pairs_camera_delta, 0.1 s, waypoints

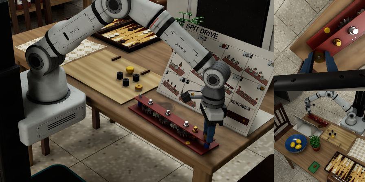R 232 145 1484, -4 87 50, -11 -50 86, 28. Base. Camera 920, 3 -86 -50

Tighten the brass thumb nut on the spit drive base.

position x=+0 y=+0 z=+1 rotation rx=+0.1 ry=+0.4 rz=+0.3 grip=+12 | base forward=+0 left=+0 turn_left=+0.0
